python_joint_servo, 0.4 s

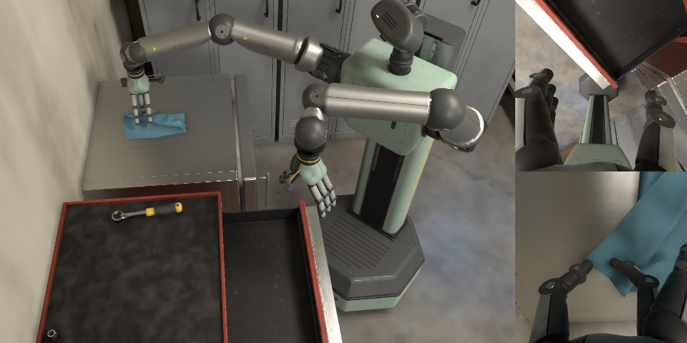R joints -52 124 -5 44 -51 58 33, 437 -780 19, 2 2 -100, 65 76 3, 23, tips 0 -21 145, 23 103 129, 0 19 146, -23 103 129. L joints 138 4 -115 77 -84 51 -115, 526 17 244, 0 0 -100, 0 -100 0, 126, tips 0 76 145, 23 -74 147, 0 -74 147, -23 -74 147. Torso joints 605. Camera 1232 465 1339, -48 -42 -77, -65 76 -1
right.servo_j([-0.910, 2.167, -0.081, 0.768, -0.895, 1.010, 0.568])
right.gripper.move(0.023)
right.move_thumb(0.000, -0.021, 0.145)
right.move_index(0.023, 0.103, 0.129)
right.move_middle(0.000, 0.019, 0.146)
right.move_ring(-0.023, 0.103, 0.129)
left.servo_j([2.415, 0.064, -2.003, 1.349, -1.466, 0.893, -2.000])
left.gripper.move(0.126)
left.move_thumb(0.000, 0.076, 0.145)
left.move_index(0.023, -0.074, 0.147)
left.move_middle(0.000, -0.074, 0.147)
left.move_ring(-0.023, -0.074, 0.147)
torso.move(0.605)

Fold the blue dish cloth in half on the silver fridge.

right.servo_j([-0.916, 2.163, -0.073, 0.771, -0.890, 1.002, 0.573])
right.gripper.move(0.024)
right.move_middle(0.000, 0.020, 0.147)
left.servo_j([2.415, 0.060, -2.005, 1.344, -1.467, 0.895, -2.002])
